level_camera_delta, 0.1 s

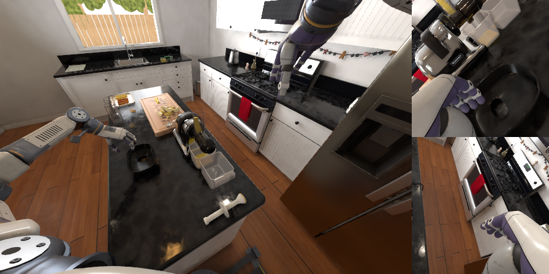R 184 133 350, 0 100 0, 23 0 97, 96, tips 15 -12 123, 21 106 124, 4 106 125, -13 107 122, -28 104 102. L -400 498 469, 5 100 2, -96 6 -26, 52, tips 15 -13 125, 21 -80 125, 4 -80 125, -12 -81 122, -28 -83 109. Base. Camera 610, 0 67 75, 100 0 0

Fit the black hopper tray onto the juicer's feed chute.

R500500500 L500515498499501501501t500501500i500500500m500500500r500500500l500500501 B500500500
